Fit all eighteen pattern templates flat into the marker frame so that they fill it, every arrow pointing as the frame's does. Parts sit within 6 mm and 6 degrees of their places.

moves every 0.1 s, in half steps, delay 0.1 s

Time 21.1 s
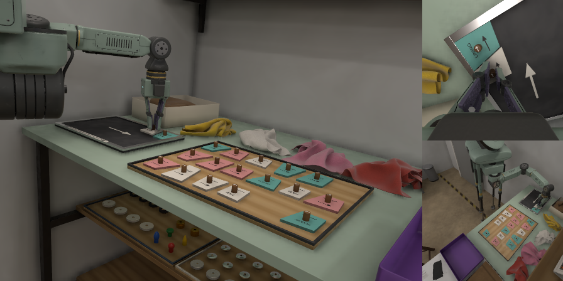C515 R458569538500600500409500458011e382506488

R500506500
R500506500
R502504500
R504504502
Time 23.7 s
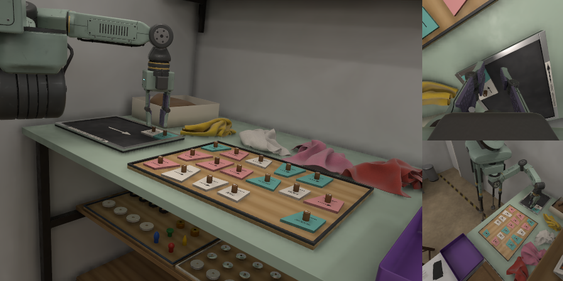C515 R464559508500600501409501458032e377497482

R530498384e508490501
R528500382e515516514
R526502382e520520518
R523508386
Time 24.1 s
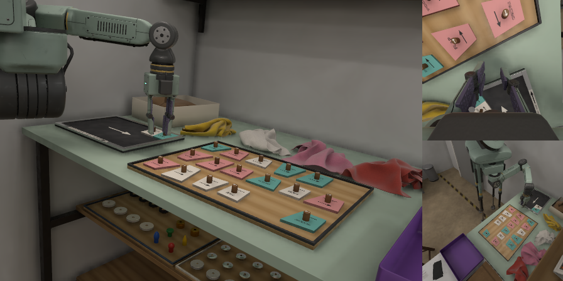C515 R470559483500600501409501458032e380497484

R522512396
R519518415
R512518441
R508516465
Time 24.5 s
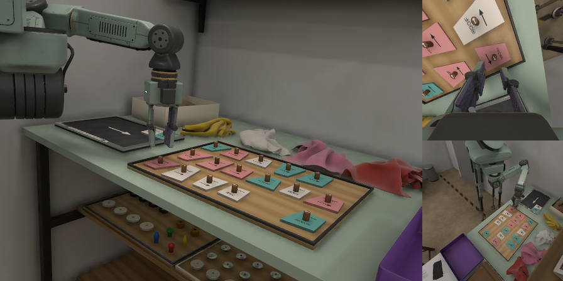C515 R474563465500600501409500458032e386495486

R504512484
hold
hold
hold
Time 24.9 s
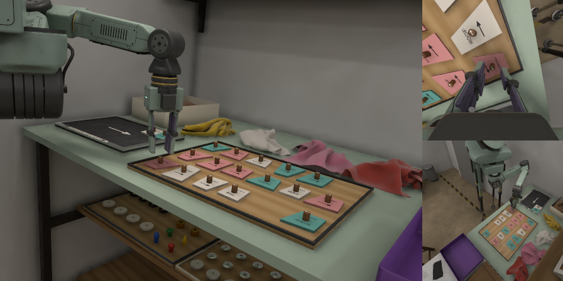C515 R474564464500600500409500458032e387495486

R502510498
R502520498
R502526498
R500526498500500500477
R500520500
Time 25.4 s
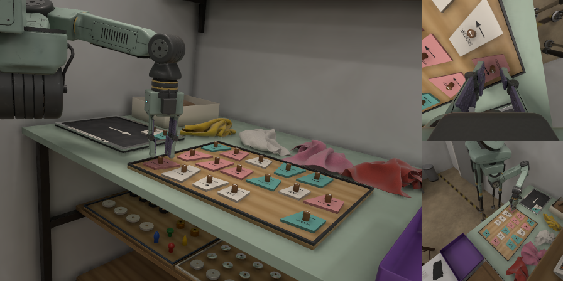C515 R475568463500600500409500458032e388496487

R500510502
hold
hold
R500500500
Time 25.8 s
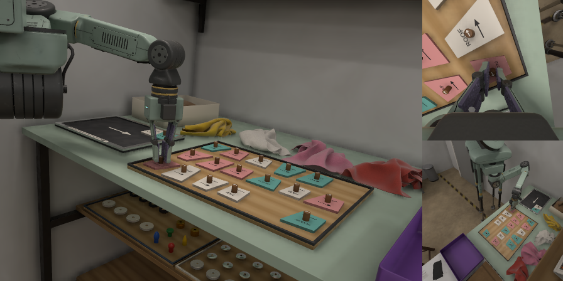C515 R475570463500600500409500458011e388497488

hold
R500498500500500500497
R500494500500500500497
R500486502500502500497
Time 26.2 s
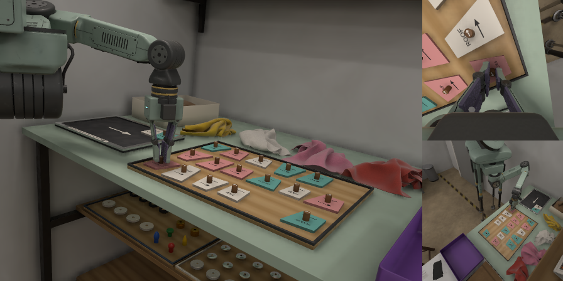C515 R475570463500600500409500458011e388497487

R497474508500508500497
R492464517500518500497
R489460533500534500497
R483462547500552502497e474526497
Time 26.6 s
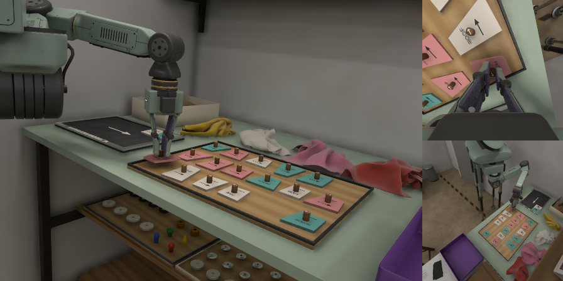C515 R473564466500600500406500466011e385497486

R481474564500572502497
R480486576500584500497
R475496586500592500497
R469502587502596500497
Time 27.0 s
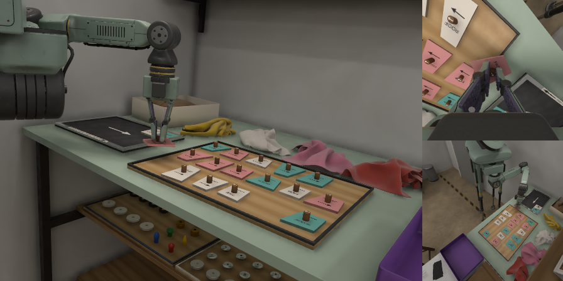C515 R470559480500600499402500517011e379506486

R467504591502598500497
R469504591502598500497e480524494
R470502598502600500497e487502493
R470500598502596500500e494506497
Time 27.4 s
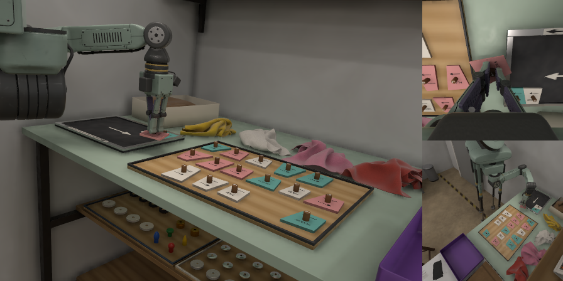C515 R463559499500600499436501577011e374512485

R473500594502596500497e500504500
R475502588502596500497e500490498
R471498588502600500500e502494500
R469496585502598500500e506506505
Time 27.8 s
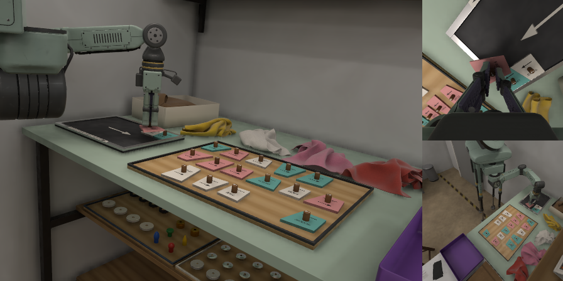C515 R456559520500600499509501600011e374512485

R469498585502598500497
R470504583502598500500
R474508582502592500500
R479512574502580500500
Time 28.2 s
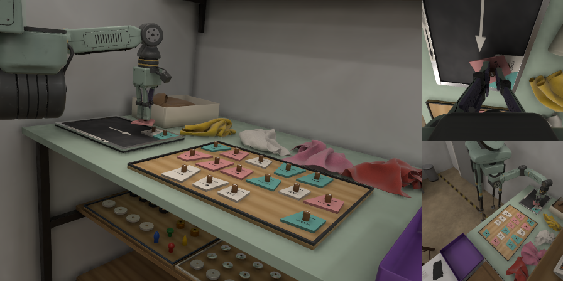C515 R450560535500600499564501577011e377516487

R484518561502564500500
R488526541502546500500
R494528523502528500500
R499526512502514500500
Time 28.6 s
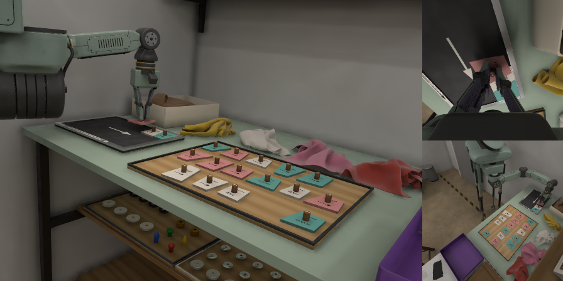C515 R447565547500600500590500544011e379518489

R499518506
R500510502
R500506500
R500504500
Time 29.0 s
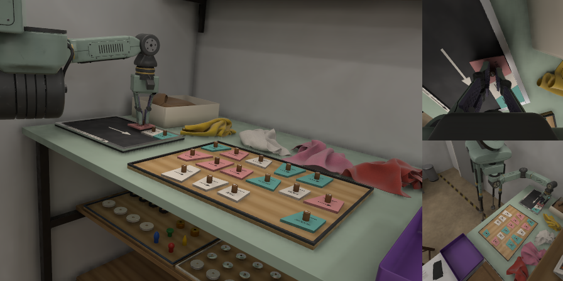C515 R447567547500600500591500542011e379520489

hold
hold
hold
R500504500
R500508498
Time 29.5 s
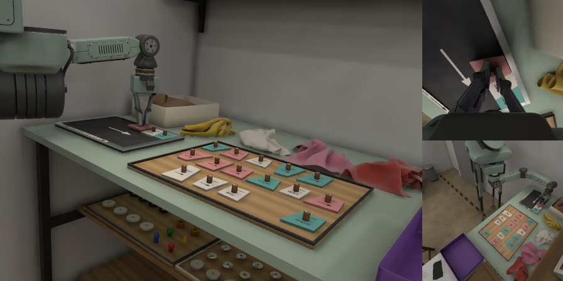C515 R447568547500600500591500542011e379520489

R500508498
R502506500
R504506502
R506506503
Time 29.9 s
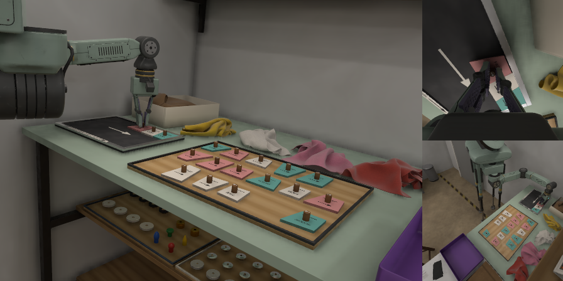C515 R447569547500600500591500542011e379521489

hold
hold
R502502500500502500521
hold
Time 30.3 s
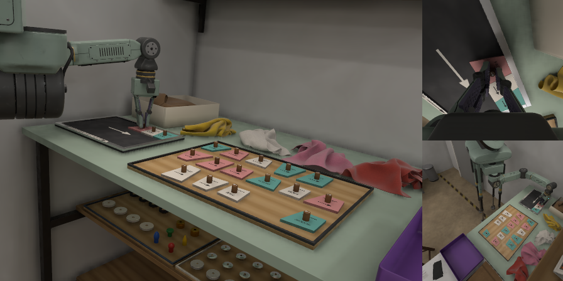C515 R447570548500600500591500541011e380521489

hold
hold
hold
hold
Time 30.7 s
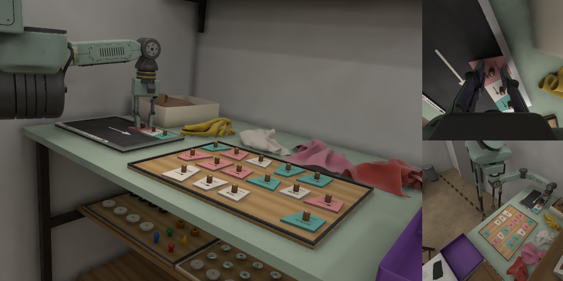C515 R448570548500600500591500541032e380521489

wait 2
R502494500
R502484498
R509472493
R516462485
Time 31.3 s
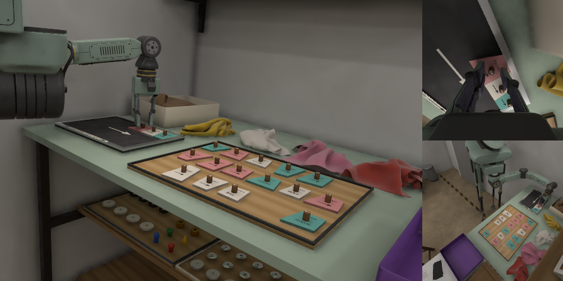C515 R448567547500600500591500541032e380519489

R531462469
R547468452
R567480430e516460502
R579490417e522464504
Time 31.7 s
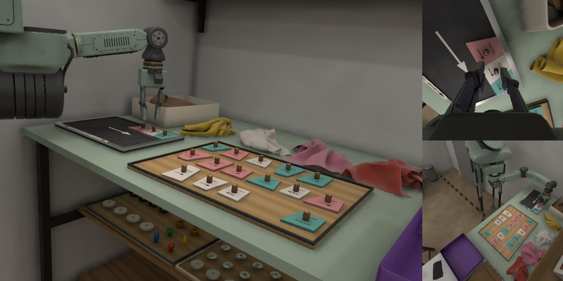C515 R458560538500600500591500541032e383514490

R584496408e529478509
R586498404498498498500e537492514
R586496402e543488514
R586494402
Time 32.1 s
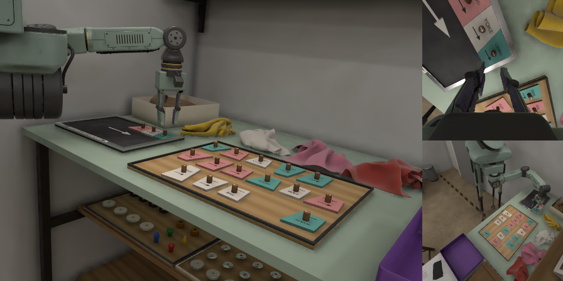C515 R475559518500600500591500542032e390510492

R590498402
R594500401
R596502401
R592502403
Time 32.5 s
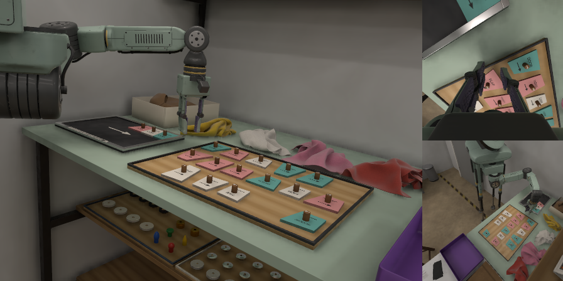C515 R495559498500600500591500542032e405507495

R588504404
R586506402
R586506404
R586504408
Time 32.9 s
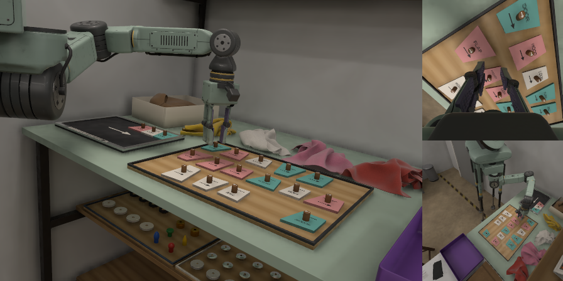C515 R513560478500600500591500542032e424505496

R590502406
R586502408
R581504412
R572508421
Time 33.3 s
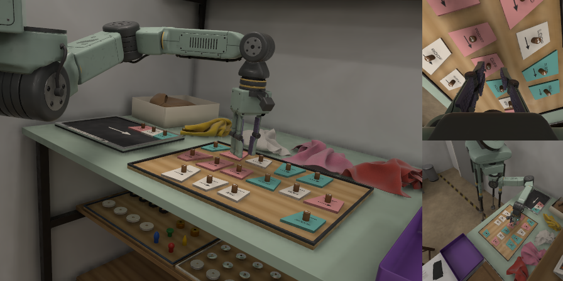C515 R531561459500600500591500542032e447503492

R558516439
R540520458
R522516478
R511510489
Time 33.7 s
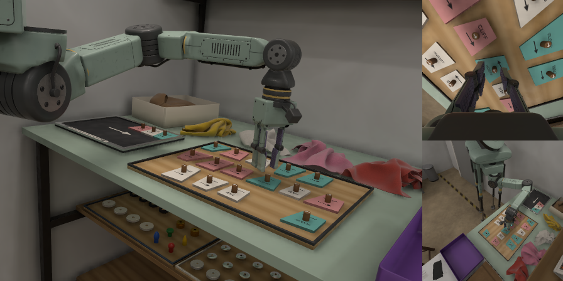C515 R540564449500600500591500542032e458505488

hold
hold
hold
hold
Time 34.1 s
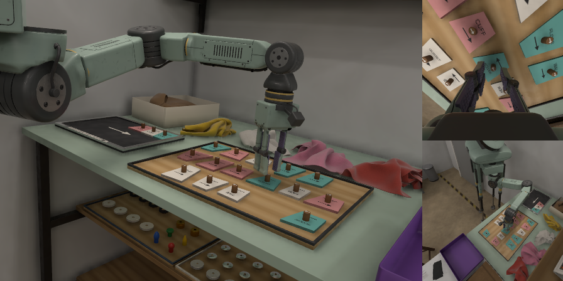C515 R540565448500600500591500542032e459505488

R500508500
R500518500
R500522500
R502522502500500500476
R502516502
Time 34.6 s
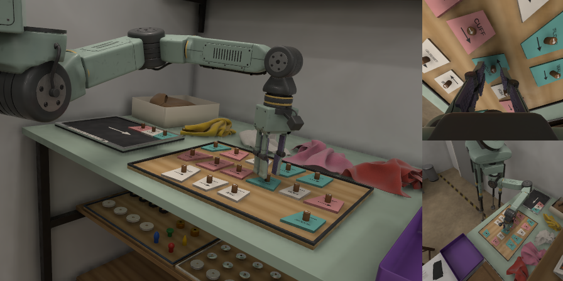C515 R540569449500600500591500542032e459507488

R502508502
R500502502
hold
hold
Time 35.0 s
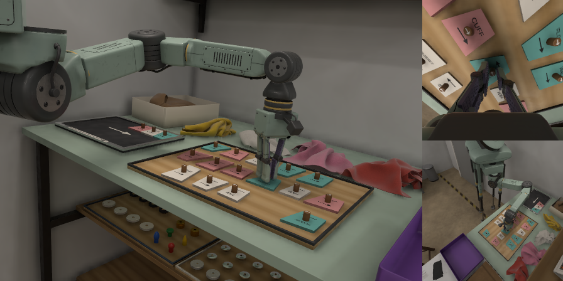C515 R541570449500600500591500542011e459507488

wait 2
R500500500500500500497
R500500500500500500497
R500500500500500500497
R500500500500500500497
R500496500500500500497
R500492500500500500497
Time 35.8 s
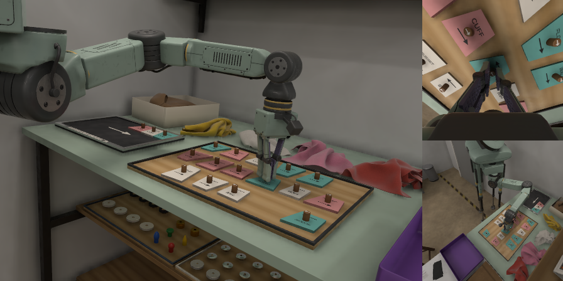C515 R541570449500600500591500542011e459507488

R496482504500496500497
R487470511500490500497
R474462523500478500497
R460458540500464500497
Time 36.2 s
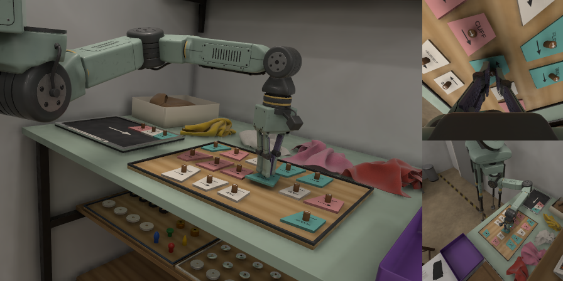C515 R539565450500600500589500546011e455504489

R443464563500450502497
R428476579500436502497
R417486590500428500497
R408492593500424500500
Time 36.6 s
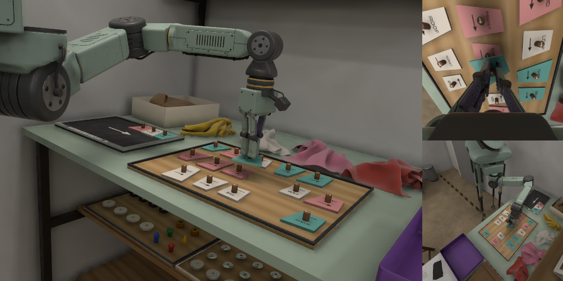C515 R526559464500600500565500576011e437499493

R406496595500420502500
R408496593500420502500
R410500594500420502500
R410500594500422502500
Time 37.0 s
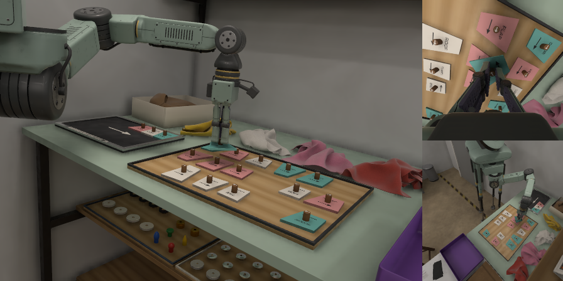C515 R507558483500600500514500599011e415496493

R410502594500422502500
R408498595500422500500e414522491
R408496593500422500500e421528490
R404498595502420502500e425514482
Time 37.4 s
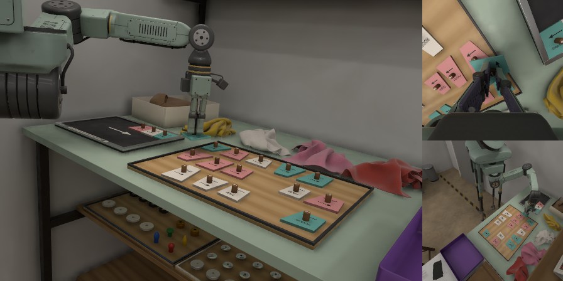C515 R488558503501600499459501591011e396499491

R404500593502422502500e436494476
R408502591502422502500
R408504595500420500500
R410502592500422500500
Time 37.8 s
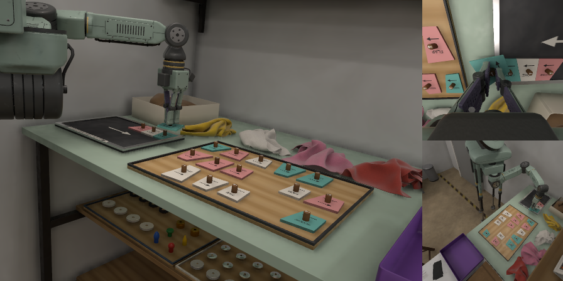C515 R469558522500600500415500553011e384498486

R410504592502424500500
R410504596502422502500
R415506590502426502500
R417508586502430500500
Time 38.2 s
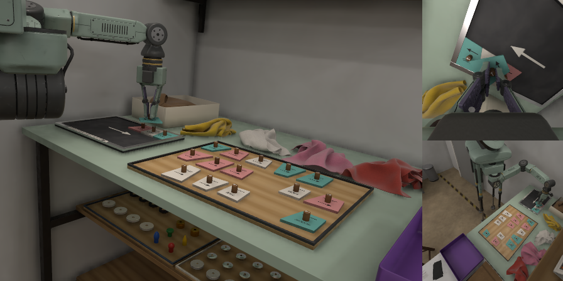C515 R450559541500600499400500501011e380498484

R430516573502442500500
R450528557502456500500
R472534535502472502500
R484530519500486500500
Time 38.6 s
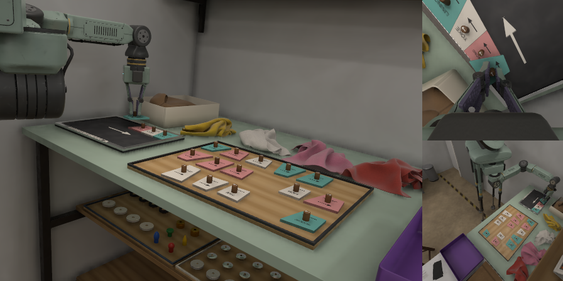C515 R437563555500600500407500463011e380501485

R493520505500496500500
R498512502502498500497
R500508500
R500504498
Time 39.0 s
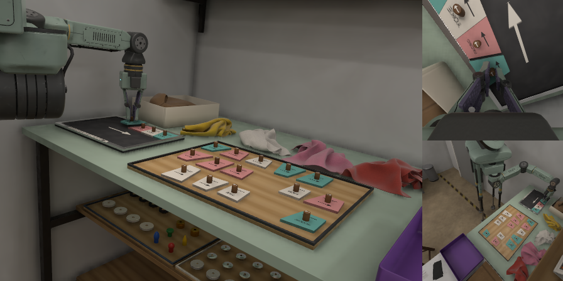C515 R435567557500600500409500459011e379502485

R500504496
hold
hold
hold
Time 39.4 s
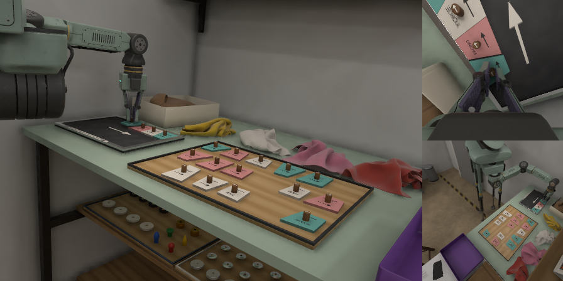C515 R435567556500600500409500459011e379502485

R500504500
R502508500
R502510500
R502508500
R502504500
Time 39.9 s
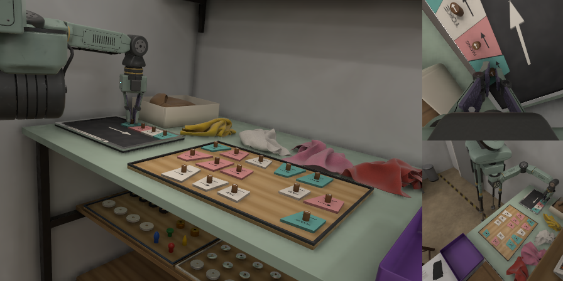C515 R436569556500600500409500459011e379503485

R506502501500500500497
R504502500500500500497
R502502498
hold
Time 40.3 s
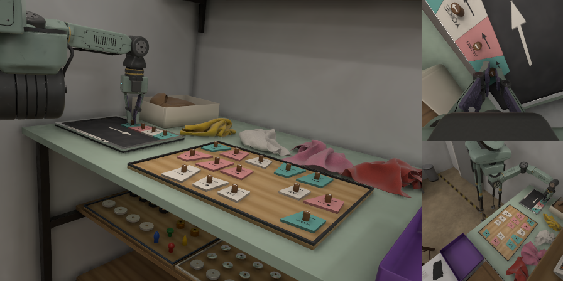C515 R436569556500600500409500459011e380503486

R500502500500500500497
R500502500500500500497
R500502500500500500497
R500502500500500500497
R500502500500500500497
R500502500500500500497
R500502500500500500497
R500502500500500500497
R500502500500500500521
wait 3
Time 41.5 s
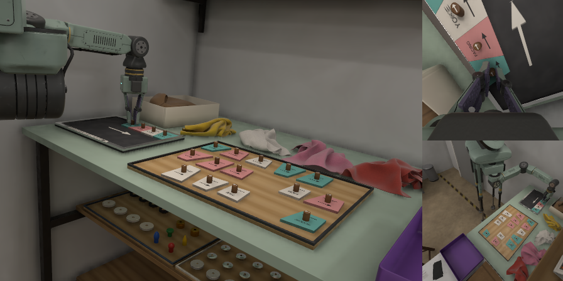C515 R436570556500600500409500459017e380503486

R500500500
hold
hold
hold
R500494498
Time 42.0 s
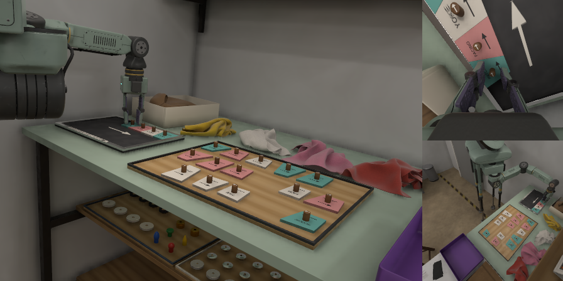C515 R436570556500600500409500459032e380503486

R502484498
R507470493
R518460486
R537460472
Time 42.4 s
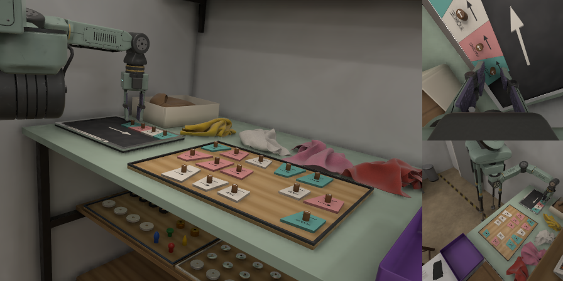C515 R438564554500600500409500459032e380501485

R560466460
R586482446
R605492436
R612500427
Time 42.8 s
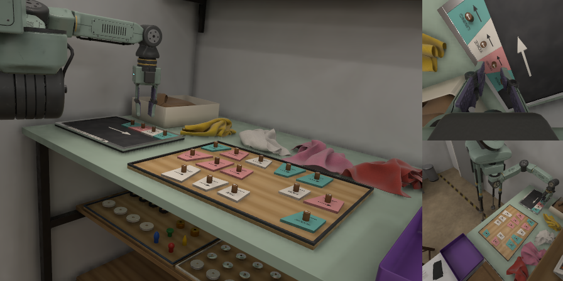C515 R457560542500600501409500459032e385496486

R610500425e542508520
R610500425e548524527
R614500425
R612500425
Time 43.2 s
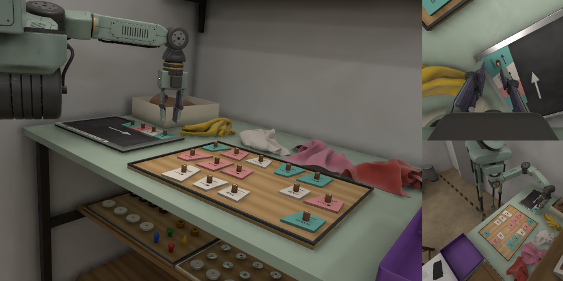C515 R477560529500600500409500459032e395498490

R610500425
R614500425
R616498427
R614496429
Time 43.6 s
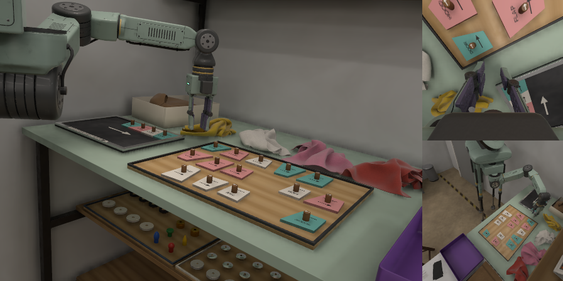C515 R501560513499600500409499459032e413496493

R616498427
R610502427
R610506423
R603510430500498498500
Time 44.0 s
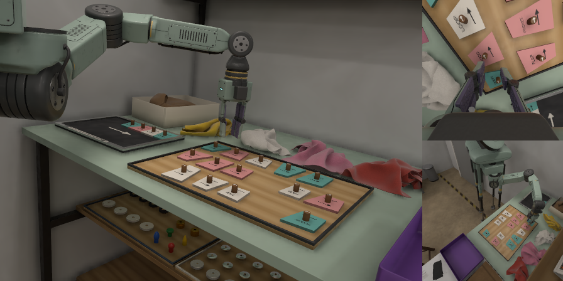C515 R524560498499600500409499458032e434495492

R597514435
R573516453
R552516465
R526514482
